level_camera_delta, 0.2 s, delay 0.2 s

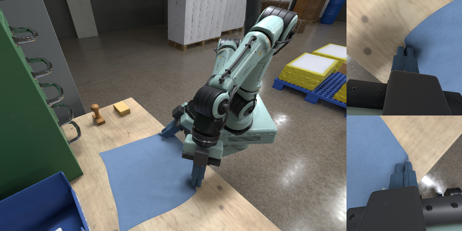R -18 434 442, -67 74 1, 2 0 100, 5. L 72 437 262, -9 94 -32, -96 0 27, 4. Camera 1354, 1 63 78, 100 -1 0

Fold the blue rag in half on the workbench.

R500486497501499499495 L497486500501500500503
